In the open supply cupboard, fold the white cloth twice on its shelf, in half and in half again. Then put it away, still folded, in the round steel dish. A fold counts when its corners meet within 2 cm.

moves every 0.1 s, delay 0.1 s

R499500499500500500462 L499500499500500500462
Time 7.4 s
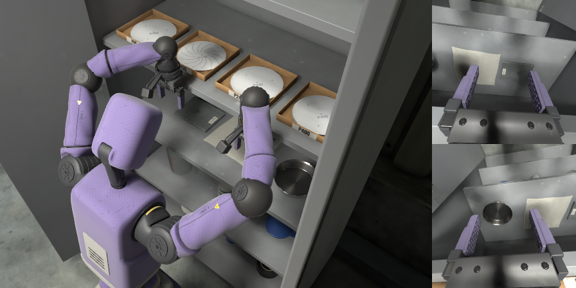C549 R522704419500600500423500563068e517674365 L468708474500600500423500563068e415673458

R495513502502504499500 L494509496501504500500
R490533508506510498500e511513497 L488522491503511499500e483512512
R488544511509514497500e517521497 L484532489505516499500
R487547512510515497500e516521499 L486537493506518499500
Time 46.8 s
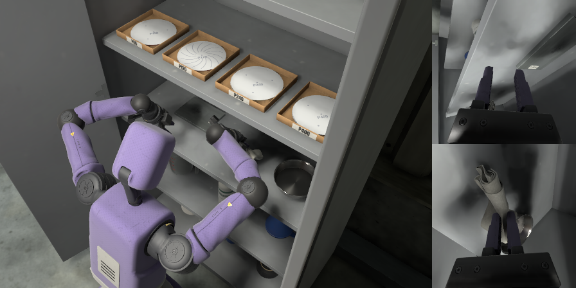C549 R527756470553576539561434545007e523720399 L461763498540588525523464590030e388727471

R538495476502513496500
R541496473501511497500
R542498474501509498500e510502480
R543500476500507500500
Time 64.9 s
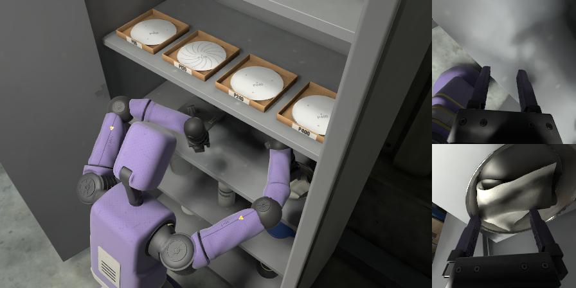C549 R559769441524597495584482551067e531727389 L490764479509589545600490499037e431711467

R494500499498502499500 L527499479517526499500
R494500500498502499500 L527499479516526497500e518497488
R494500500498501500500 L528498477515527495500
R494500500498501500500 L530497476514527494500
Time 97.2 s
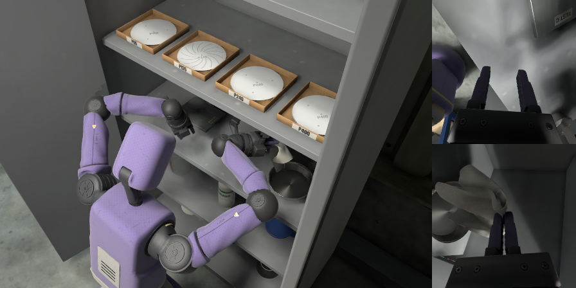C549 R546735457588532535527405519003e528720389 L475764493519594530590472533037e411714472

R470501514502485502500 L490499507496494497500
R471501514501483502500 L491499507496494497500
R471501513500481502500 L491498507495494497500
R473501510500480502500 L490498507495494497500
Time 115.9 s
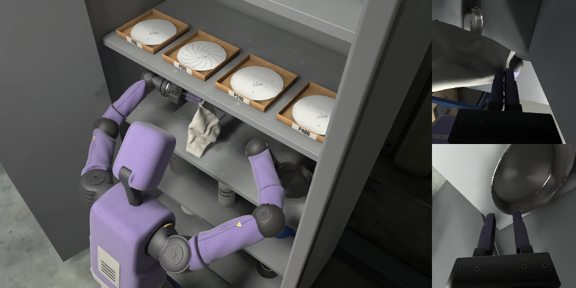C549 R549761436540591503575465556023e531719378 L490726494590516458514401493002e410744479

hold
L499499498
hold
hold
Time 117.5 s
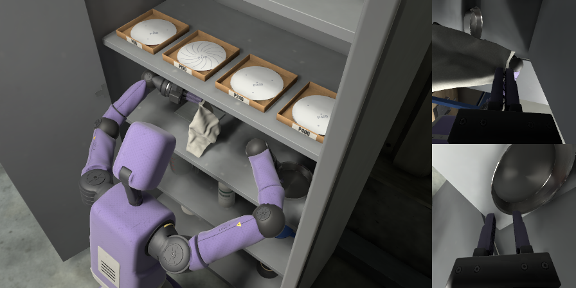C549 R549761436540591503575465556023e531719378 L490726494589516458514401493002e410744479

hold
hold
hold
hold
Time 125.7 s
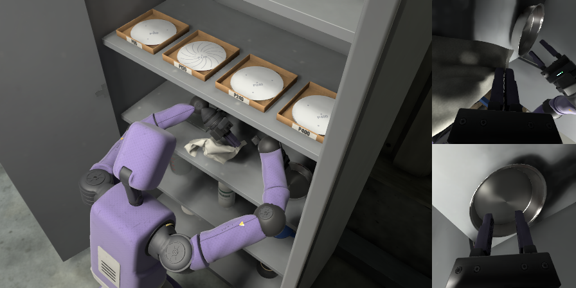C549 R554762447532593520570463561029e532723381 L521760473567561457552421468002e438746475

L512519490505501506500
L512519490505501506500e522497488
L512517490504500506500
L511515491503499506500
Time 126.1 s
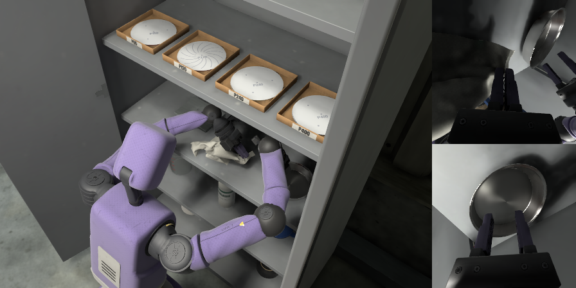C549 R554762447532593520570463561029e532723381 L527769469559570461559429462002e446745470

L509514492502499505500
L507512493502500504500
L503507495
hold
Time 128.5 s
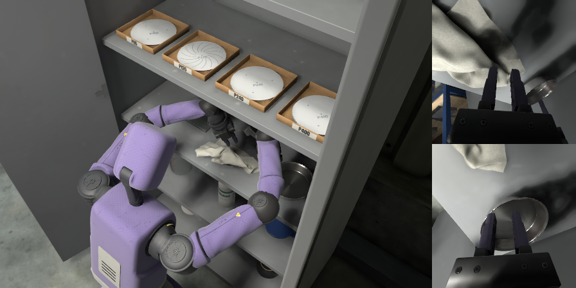C549 R545763456516597518570476568021e529724391 L515765484539592501590461518018e441732472

R490505509499497504500 L490502509493474507500
R490505509498497505500 L490503508492474506500
R490505509498497505500 L491503507492475504500
R490506509499497504500 L491503507492475502500
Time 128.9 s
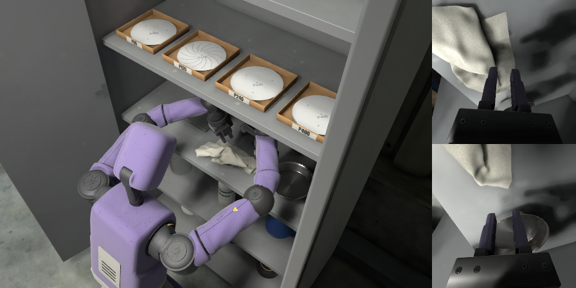C549 R541765461508598516568483571021e526725398 L511766489528596505579474556018e444731470

R490507508498497504500 L492504507492475501500e507502497
R491507507498497505500 L492505506491475500500e505501498
R491507507498496505500 L493505506491475499500
R492507507498496504500 L493505505492477499500
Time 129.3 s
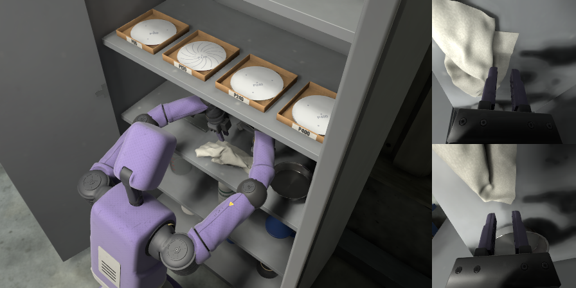C549 R538768465500599513566490575021e522728404 L508768493525597502551485585018e444731470

R494505503 L495504502495486499500
hold
hold
L498499497501500500500
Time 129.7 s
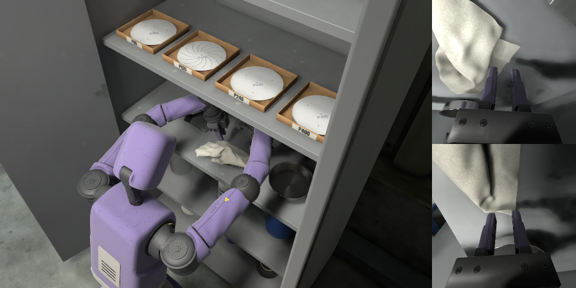C549 R536770468496599511563494577021e519730409 L507770495525597500531492595018e444732471

hold
L498499498
hold
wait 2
R497500496
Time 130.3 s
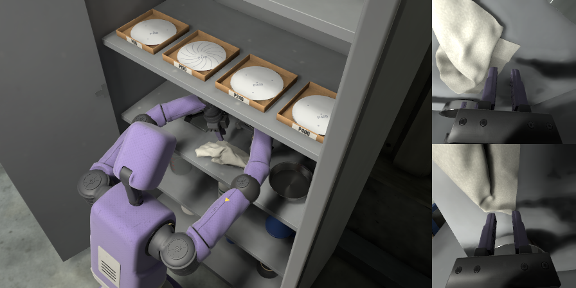C549 R536770468496599511563494577021e519730409 L507770495525597501531491595018e443732471

hold
R498499496
hold
hold
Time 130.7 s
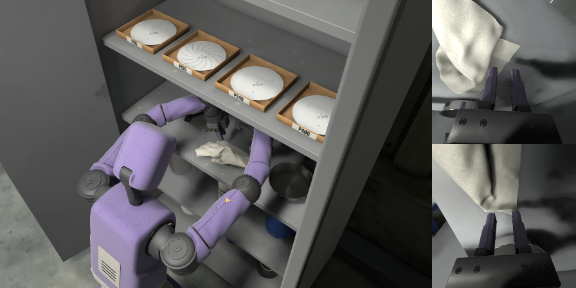C549 R536770468496599511563494577021e520730408 L507770495525597501531491595018e443732471

R498503503499500503500 L499504501497501500500
R495507504498500507500 L499508504494501500500
R492508500499499506500e466513528 L498511504494501500500
R493504496e480508515 L498511501496501499500
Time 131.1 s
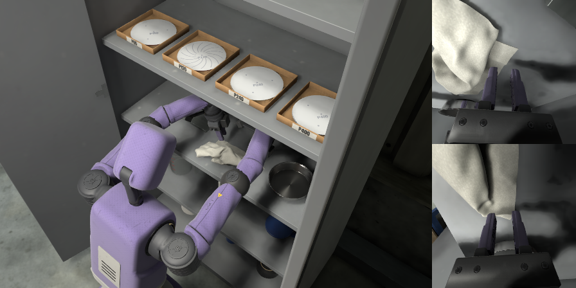C549 R535772470489599510563499577021e513732415 L507772497525597494532497595018e447733469

L497507498
L497502496500500500500
hold
hold
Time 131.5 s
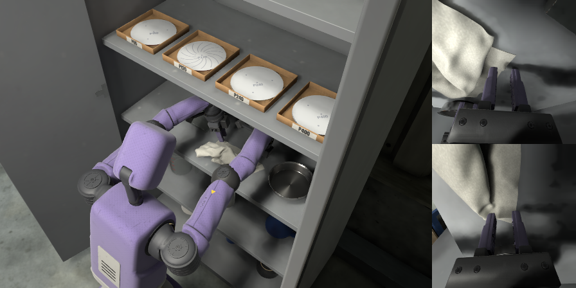C549 R534772470489599510563500578021e506734420 L508775497526596491533500595018e450735467

hold
hold
R497500496502506501500e531498479 L495502495
R496501496503512503500e539498471 L495504495
R495502495504514505500e522501481 L496504496
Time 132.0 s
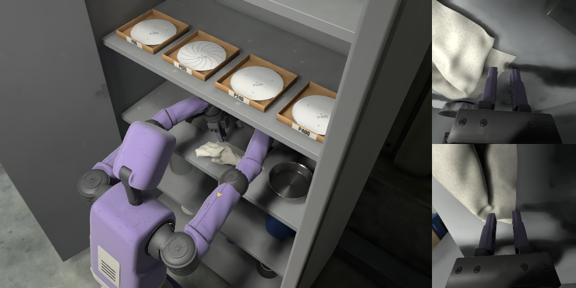C549 R534772470488599512567499574021e512733416 L507775497526596492533499595018e449735468

R496503498504514504500 L496503496
R497506499504512503500 L495504496
R498509499504510503500 L495505496499501500500
R499511499 L496504496
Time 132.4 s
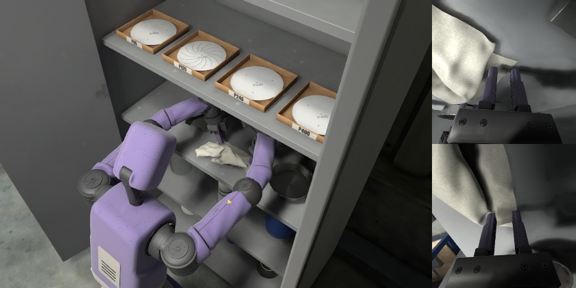C549 R534775471486597520581499559021e521733408 L507777497526596492533500594018e448736469

R499511498 L496503496
R498507498500500500500 L496502496
hold
hold
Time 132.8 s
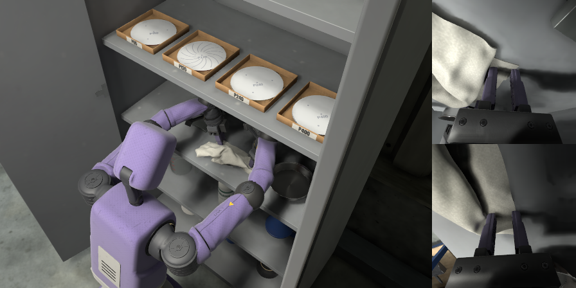C549 R534779471485597521582500557021e522735407 L507779497525596491533500594018e447737469

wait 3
L496499497
hold
hold
L497500496
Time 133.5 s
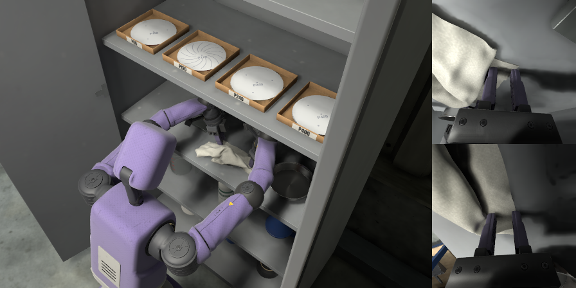C549 R534779471485597522582500557021e522735407 L506779497525596491533500594018e447737470

hold
R498500497 L497501497
R498503497 L497503498
R498504498 L498503498
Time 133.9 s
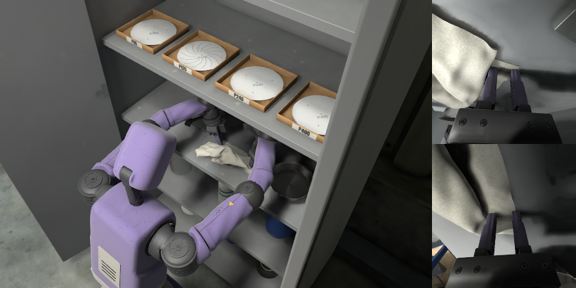C549 R534779471485597522582500557021e522735407 L506779497526596491533500594018e446738470

L498502497
hold
hold
R499503498500500500490 L497502497500500500491
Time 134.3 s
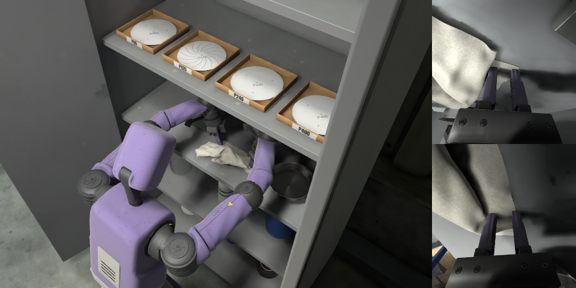C549 R534779471486597522582499557022e522736408 L506779497526596491533500594018e447738469

R499503498500500500490 L497503497500500500491
R498503498500500500490 L498503498500500500491
R498503498500500500490
R498503497500500500494 L498503497500500500495
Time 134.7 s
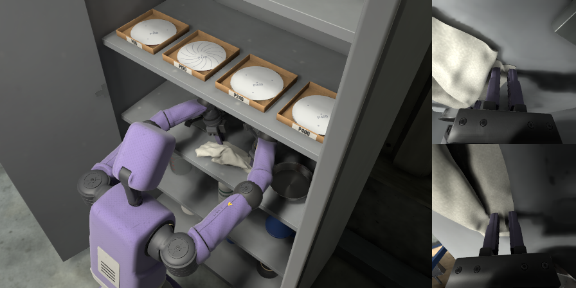C549 R534779471486597522582499557012e521736408 L506779497526596491533500594009e447738470

hold
hold
R499502498 L498502497
R499496498501499497500 L497496497503501499500
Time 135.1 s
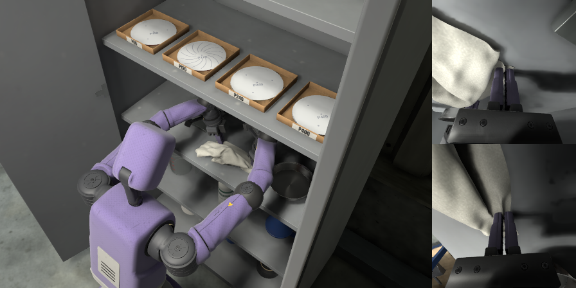C549 R534779471486596522582499557003e522736407 L506779497526596491533500594002e447738470

R499490498503498493495 L497490496507502498500
R498484497505498492500 L496484495509503497500
R497483496505498492500 L495483494509504496500
R498484497505498492500 L495484495508503496500
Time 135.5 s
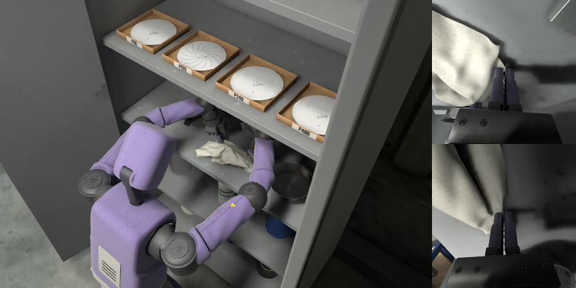C549 R534776472493596526581490558002e524733404 L506776496528596499536491593002e441736473

R499486498505498493500 L496487497507503497500
R499492499 L497492498504502498500
R499497498501500499500 L498497498
hold
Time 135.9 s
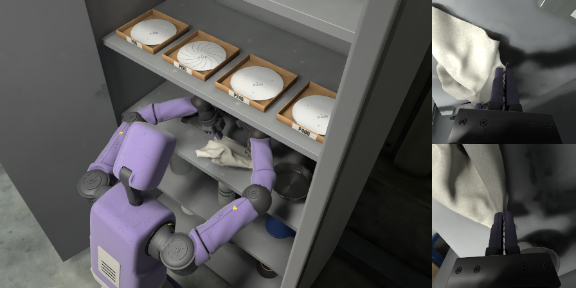C549 R534770471501595532578479559002e526729400 L505770495533594507539479590002e435733475

hold
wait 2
R500500499 L499500499501500500500
L499500500
hold
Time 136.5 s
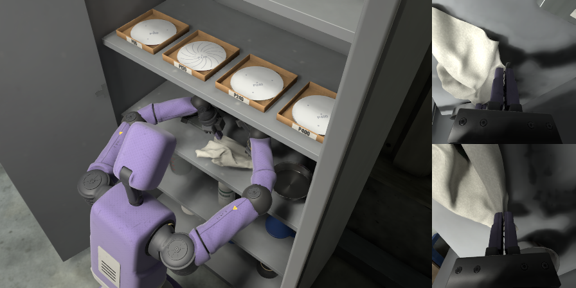C549 R534770471502595532578479559002e526729400 L505770495533594507539479590002e435733475

R499499499
hold
hold
R499495498503499493500 L499495499507502497500e497497501
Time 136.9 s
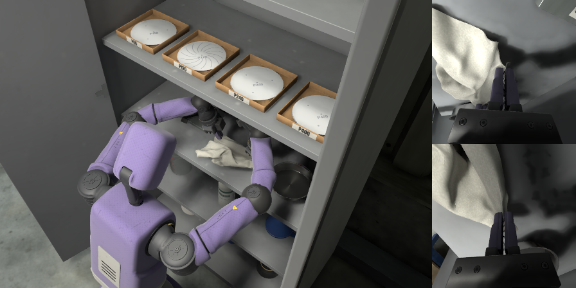C549 R534770472502595532578479559002e526729400 L505770495533594508539479590002e435733475

R498490497507498486500 L498490498513504494500e486493503
R498487496509498485500 L497487497515505493500
R498487497509497486500 L498487498515505492500
R499487498509497486500 L498487499515505492500
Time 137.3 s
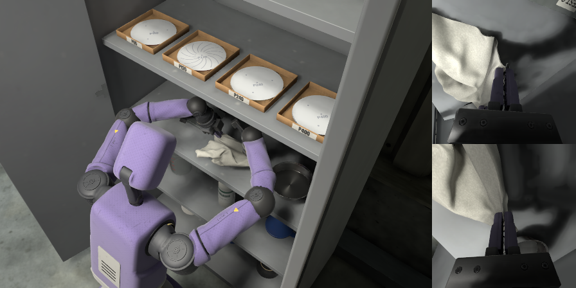C549 R534767471516590540572462558002e528726395 L505767495541589520541462583002e429731476

R499487498510497486500 L498487499515505491500
R499485498511497486500 L498485498514505491500
R499484498511498486500e501493491 L498484498514505491500
R500484498511498487500 L499483499514504490500
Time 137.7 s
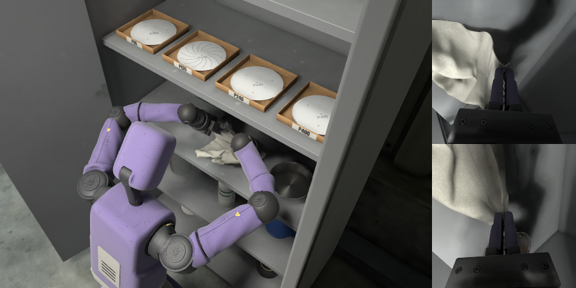C549 R534761471532578554558439554002e529722389 L504761495554576535540440569002e422730478

R500482499511497487500 L499482500514504490500
R500480499511497487500 L499481500514504491500
R500479499512497488500 L499479500515504491500
R500477500513497489500 L499477500515504490500
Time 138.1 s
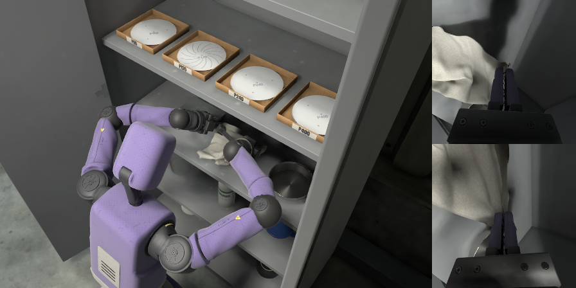C549 R534753471543560568541420544002e530720385 L504753495567558546534421551002e416730478

R500475500513497489500 L500475500514504490500
R501473500513497488500 L500473501514503490500e494500500
R501470500514498489500 L500470501514503490500e496497499
R501468501513498490500e500498497 L501468501513503490500
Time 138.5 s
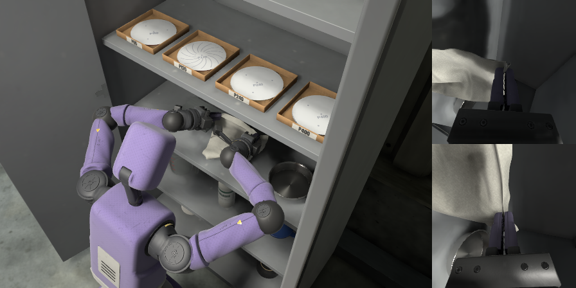C549 R534742471548537580524407529002e531720381 L504742495577536552523408531002e412730478

R502468501512498490500e499497499 L501467502513502490500
R502469501510499491500 L501469502511502492500
R502473501508500493500 L501473502508501494500
R501484501505500496500 L500483501505500496500
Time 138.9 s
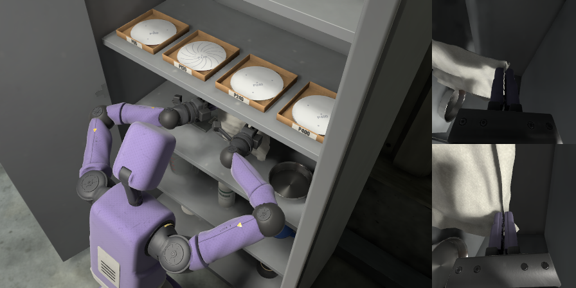C549 R535728472549515586510401512002e531719379 L505728496583515553510401512002e410729478

R500494499 L499494500502500498500
L499499499
hold
hold
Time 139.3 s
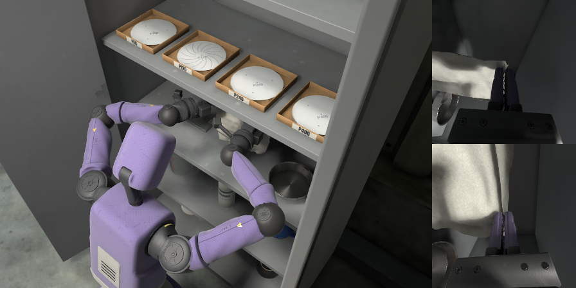C549 R535724472550510586506400508002e531719379 L505724497584510553507401508002e410728478

hold
hold
hold
hold
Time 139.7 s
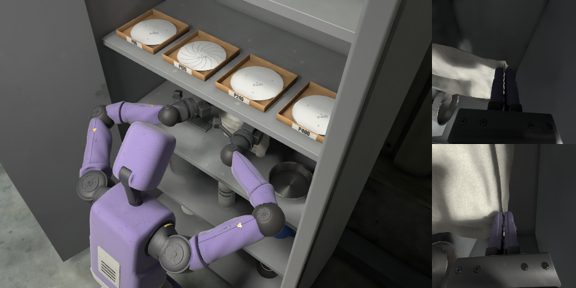C549 R535724472550510586506400508002e531719379 L505724497584510553507401508002e410728478

hold
hold
hold
hold
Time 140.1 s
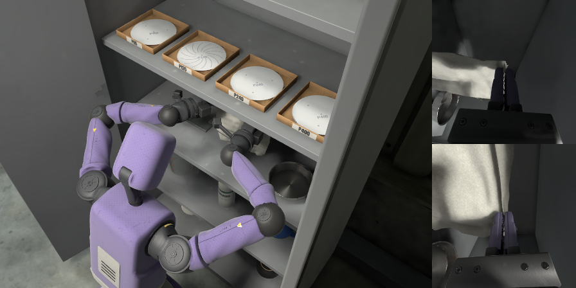C549 R535724472550510586506400508002e531719379 L505724497584510553507401508002e410728478

hold
hold
hold
hold
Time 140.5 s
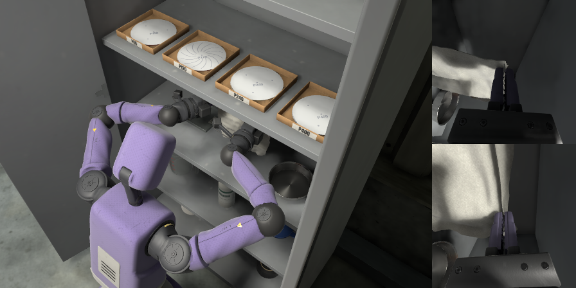C549 R535724472550510586506400508002e531719379 L505724497584510553507401508002e410728478

hold
hold
hold
hold
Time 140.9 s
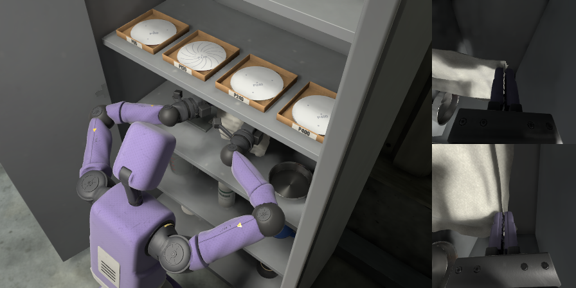C549 R535724472550510586506400508002e531719379 L505724497584510553507401508002e410728478

hold
hold
hold
hold
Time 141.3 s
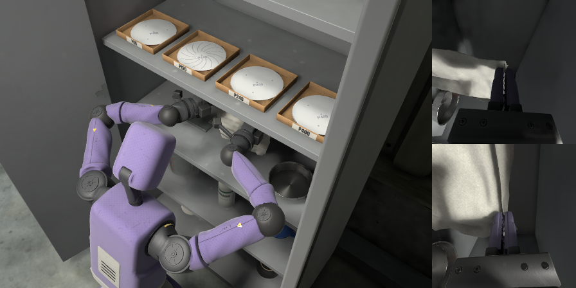C549 R535724472550510586506400508002e531719379 L505724497584510553507401508002e410728478

hold
hold
hold
hold
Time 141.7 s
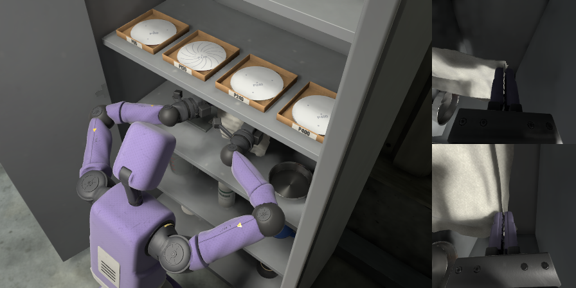C549 R535724472550510586506400508002e531719379 L505724497584510553507401508002e410728478

hold
hold
hold
hold
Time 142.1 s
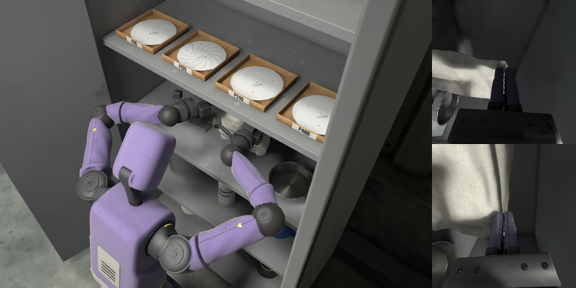C549 R535724472550510586506400508002e531719379 L505724497584510553507401508002e410728478

hold
hold
hold
hold
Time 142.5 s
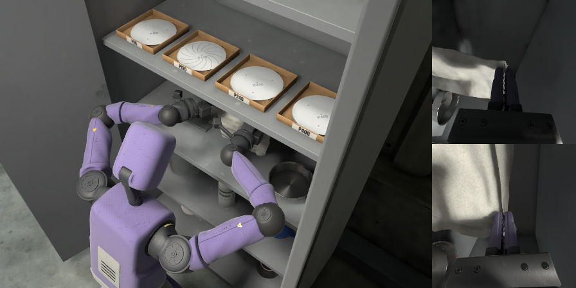C549 R535724472550510586506400508002e531719379 L505724497584510553507401508002e410728478

hold
hold
hold
R503501505 L502501506
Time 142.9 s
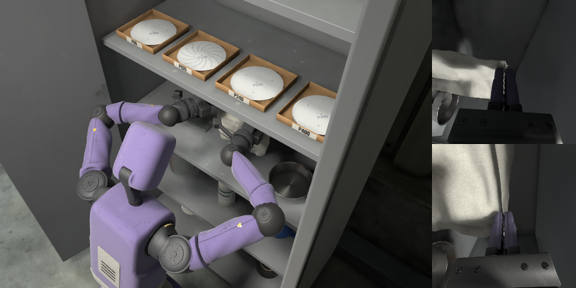C549 R535724472550510586506400508002e531719379 L505724497584510553507401508002e410728478

R506503512499500501500 L506503512499500501500
R507504514 L507504515
R506504513499501501500 L506503514499500501500
R506504513 L505503513
